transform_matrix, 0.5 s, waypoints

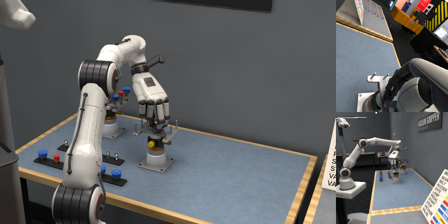R 543 262 167, 0 0 -100, -17 -98 0, 19, tips 18 45 176, 34 88 178, 9 85 178, -14 61 79, -31 59 72. Camera -455 -955 917, 60 69 -41, 76 -65 1
matrix: 0.985 -0.174 -0.001 0.543 -0.174 -0.985 0.001 0.262 -0.001 0.000 -1.000 0.167; gripper: 0.019; thumb: 0.018 0.045 0.176; index: 0.034 0.088 0.178; middle: 0.009 0.085 0.178; ring: -0.014 0.061 0.079; little: -0.031 0.059 0.072

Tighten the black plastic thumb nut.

matrix: 0.985 -0.173 0.003 0.547 -0.173 -0.985 0.002 0.263 0.002 -0.002 -1.000 0.166; gripper: 0.026; thumb: 0.017 0.042 0.176; index: 0.034 0.092 0.178; middle: 0.009 0.088 0.178; ring: -0.015 0.061 0.080
